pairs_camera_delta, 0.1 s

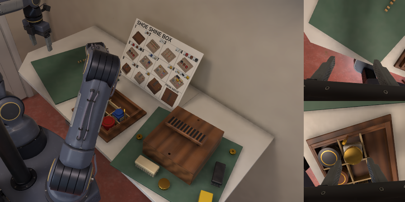R -231 -39 1197, -5 70 71, 82 -38 43, 53. L -503 -255 1210, -6 70 71, 89 35 -28, 80. Base. Camera 1825, 5 -70 -71

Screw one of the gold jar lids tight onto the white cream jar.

R: position x=+0 y=+0 z=+0 rotation rx=+1.4 ry=-18.7 rz=-18.8 | L: position x=+0 y=+0 z=+0 | base forward=+0 left=+0 turn_left=+0.0
